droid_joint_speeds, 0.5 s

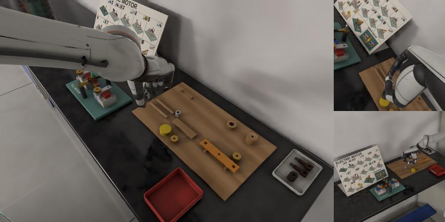R joints 15 6 116 30 28 -61, 635 -72 130, 6 0 -100, 99 15 6, 3, tips 24 48 154, 26 81 156, 9 64 89, -14 60 80, -31 59 73. Torso joints 530. Base. Camera 216 -368 606, 60 33 -73, 47 -88 -1

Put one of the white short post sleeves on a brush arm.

[-0.57, 0.11, -0.28, -0.91, -0.07, 1.33, 1.00, 0.000, 0.000, 0.000, 0.000, 0.000, 0.000, 0.000, 0.000, 0.000, 0.000, 0.000, 0.000, 0.000, 0.000, 0.000, 0.000, 0.000, 0.000, 0.000]
